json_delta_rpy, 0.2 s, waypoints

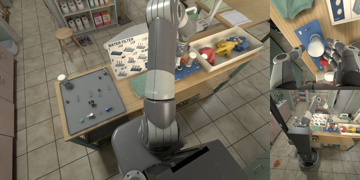R 477 -443 157, 0 0 -100, 88 -48 0, 65, tips 0 -45 176, 30 43 178, 0 43 178, -30 42 178. Base. Head -26 60. Camera 0 127 895, 45 -22 -87, -44 -90 0

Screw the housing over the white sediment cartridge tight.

{"arm": {"position": {"x": 0.3, "y": -1.3, "z": 0.4}, "rotation": {"roll": 0.0, "pitch": 0.0, "yaw": 28.6}, "thumb": {"thumb_x": 0.0, "thumb_y": -0.7, "thumb_z": -0.8}, "index": {"index_x": 0.0, "index_y": -0.5, "index_z": 0.0}, "middle": {"middle_x": 0.0, "middle_y": 0.1, "middle_z": -0.1}, "ring": {"ring_x": 0.0, "ring_y": -0.3, "ring_z": 0.0}}}
